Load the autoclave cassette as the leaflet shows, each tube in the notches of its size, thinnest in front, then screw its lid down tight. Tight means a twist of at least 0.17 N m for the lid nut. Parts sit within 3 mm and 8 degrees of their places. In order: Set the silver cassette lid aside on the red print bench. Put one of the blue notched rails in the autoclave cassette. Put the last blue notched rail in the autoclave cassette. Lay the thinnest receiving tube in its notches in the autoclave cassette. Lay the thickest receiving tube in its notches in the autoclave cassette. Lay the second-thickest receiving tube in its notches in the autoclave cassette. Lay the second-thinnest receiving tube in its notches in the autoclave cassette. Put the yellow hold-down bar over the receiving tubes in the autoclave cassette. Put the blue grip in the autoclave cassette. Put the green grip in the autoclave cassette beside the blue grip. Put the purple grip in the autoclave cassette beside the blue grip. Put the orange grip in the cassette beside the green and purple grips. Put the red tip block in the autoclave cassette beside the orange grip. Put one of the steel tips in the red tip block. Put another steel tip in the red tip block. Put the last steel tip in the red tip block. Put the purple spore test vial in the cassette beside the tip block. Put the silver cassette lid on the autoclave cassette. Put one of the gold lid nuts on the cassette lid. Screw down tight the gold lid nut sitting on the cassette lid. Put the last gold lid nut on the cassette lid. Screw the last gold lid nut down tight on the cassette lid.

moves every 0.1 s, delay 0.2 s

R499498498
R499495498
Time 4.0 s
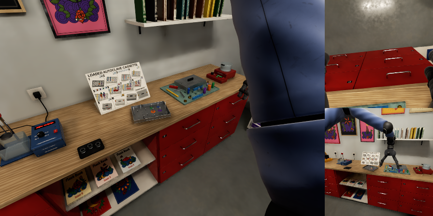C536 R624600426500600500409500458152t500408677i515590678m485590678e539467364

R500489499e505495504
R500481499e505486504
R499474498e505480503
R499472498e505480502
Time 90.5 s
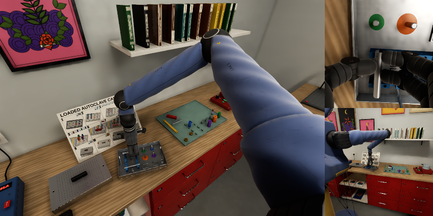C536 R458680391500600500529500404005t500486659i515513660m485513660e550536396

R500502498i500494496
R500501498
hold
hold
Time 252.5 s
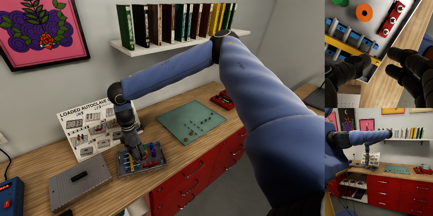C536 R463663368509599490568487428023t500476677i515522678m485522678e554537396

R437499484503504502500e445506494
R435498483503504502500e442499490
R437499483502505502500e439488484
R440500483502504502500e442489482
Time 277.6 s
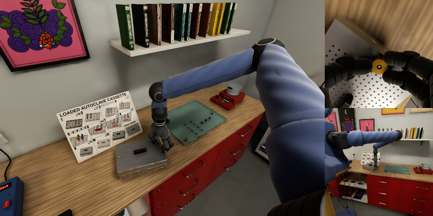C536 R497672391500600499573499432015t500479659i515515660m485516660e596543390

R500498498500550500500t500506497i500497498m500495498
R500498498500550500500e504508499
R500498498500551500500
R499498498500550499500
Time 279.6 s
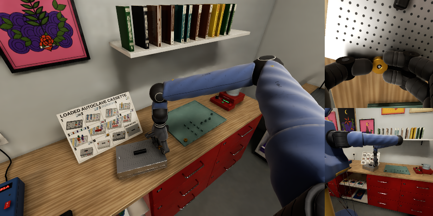C536 R497673391499600501452499588014t500479659i515515659m485517660e600557389

Rt500492501i500509500m500508500
Rt500495500i500509500m500507500
hold
hold
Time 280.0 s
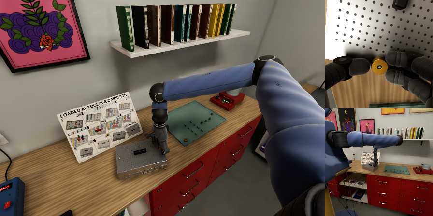C536 R497673391499600500452499588024t500475659i515520659m485522660e600557389

Ri500501501
hold
hold
R500499498500491500500
R500499498500473500500
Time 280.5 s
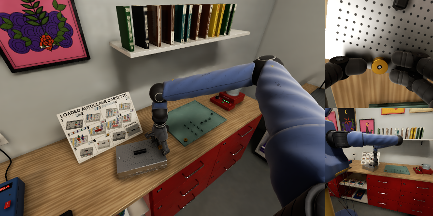C536 R497673391499600500452499588033t500472659i515526660m485527660e600557389

R499498499500458500500e501495500
R499498499500452500500
R499499499500451500500
R500499499500451500500e500496499
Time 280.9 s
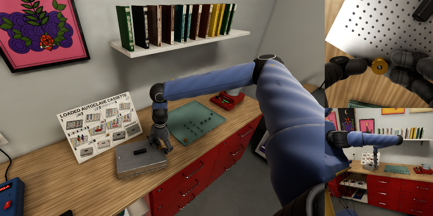C536 R497673391499600500420499560033t500472659i515526660m485527660e600556389

R500499499500450500500
R500498499500450500500
R499497499500450500500e499493501
R500499498501450500500
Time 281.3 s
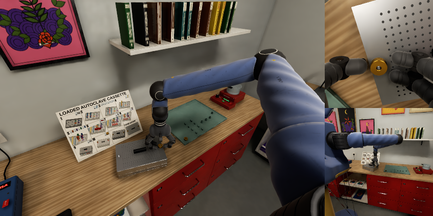C536 R497670391499600499400499492033t500472659i515526660m485527660e600551389

R499499499501449500500
R500500498500449500500e498495500
R500498500500449500500
R500498499500449500500
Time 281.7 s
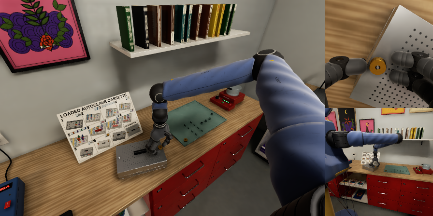C536 R497673391500600499431499427033t500472659i515526660m485527660e599552389

R499498499500449500500e499494500
R499498499500450500500
R500499499501450500500
R500498499501450500500e498493500
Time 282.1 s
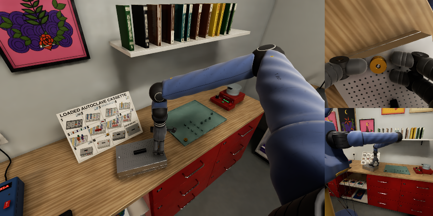C536 R497672391500600499498499400033t500472659i515526660m485527660e597547390

R500499498500449500500
R499498499500449500500
R500499499500450500500e497494500
R500499499500449500500
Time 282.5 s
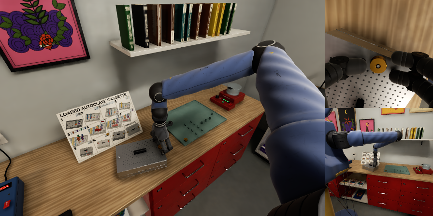C536 R497672391500600499565499424033t500472659i515526660m485527660e596544390

R499498498500450500500
R499499498500450500500e498494500
R499498499500450500500
R499498499500449500500e498492500
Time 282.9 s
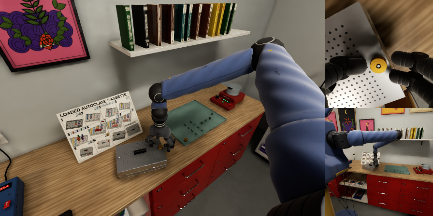C536 R497673391501600500599499487033t500472659i515526660m485527660e595542390

R500499498500450500500
R500498498500450501500e501493498
R500498499500450501500
R499498499500462500500
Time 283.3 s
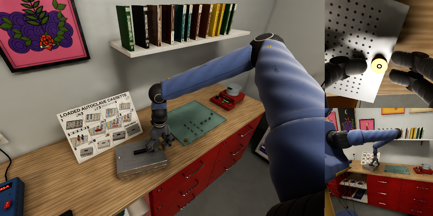C536 R497673391501600500582499558033t500472659i515526660m485527660e593538390

R499498499500482500500
hold
hold
hold
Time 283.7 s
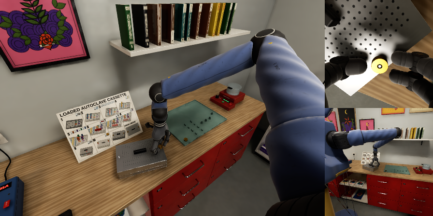C536 R497672391500600500550500587033t500472659i515526660m485527660e592535390

R500499499
Rt500505500i500495500m500495500
R500498499t500506500
R500498499i500495500m500494500
Rt500503500i500495500m500494500
Rt500497500i500495500m500494500
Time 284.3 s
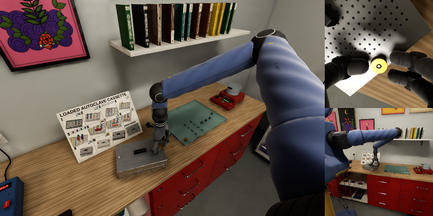C536 R498672391500600500550500586025t500475659i515523660m485523661e593535389

Ri500495500m500494500
Ri500495500m500494500
Ri500495500m500494500
Rt500502499i500499499m500499499
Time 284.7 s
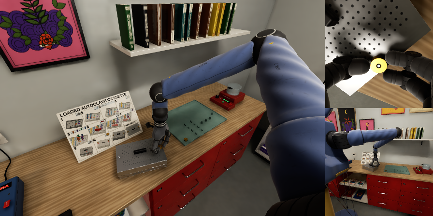C536 R498672391500600500550500586020t500475659i515517660m485516661e593535389

Rt500505499i500499498m500499498
Rt500506498i500497497m500497497
Rt500507497i500495497m500495497
R499498499501503500500t500505498
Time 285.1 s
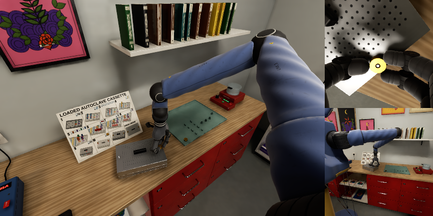C536 R498672391500600500550500586017t500476658i515516660m485514660e593535389

R499498499501520500500t500506498i500493497m500494497e502502500
R499498498500539500500
R499498498500549500500i500494498m500493497
R499498499500551500500e504510500
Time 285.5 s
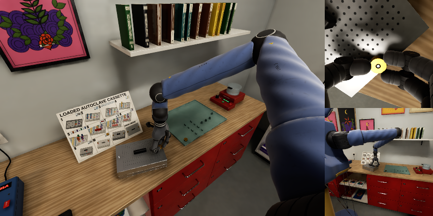C536 R498672391500600501560499580015t500478658i515515660m485514660e593535389

R499498499500551500500
R499499499500550500500
R499499499500551500500e505509500
R499499499500551500500
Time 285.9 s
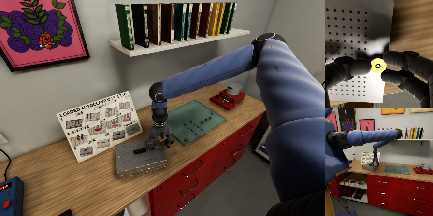C536 R498672391500600500598500521014t500478658i515515661m485514661e594539390

R499499500500550500500
R499499500500550500500e504509500
R499499500500550500500
R499499500500550500500
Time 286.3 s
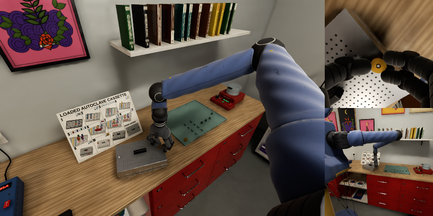C536 R498672391500600500586500450014t500478658i515515661m485514661e595543390

R500499499500550500500e504507499
R500499500500551500500
R500499500500551500500
R500499500501551500500
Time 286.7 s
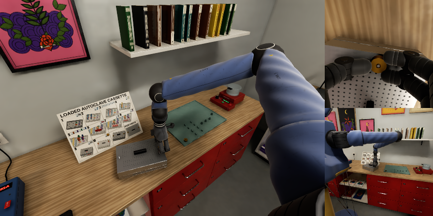C536 R497673391500600499531499405014t500478658i515515661m485514661e596547390

R500499499501551500500e503507499
R500499499500551500500
R500499499500550500500
R501499499500550500500e505508498
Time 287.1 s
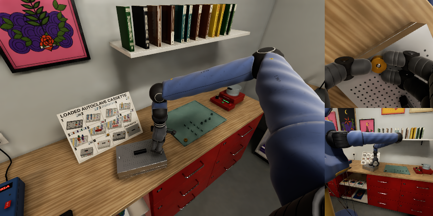C536 R497673391500600500459500409014t500478658i515515661m485514661e598550390

R501499499500550500500
R500499499500551500500
R500499499500551499500e501508500
R500499498500550499500
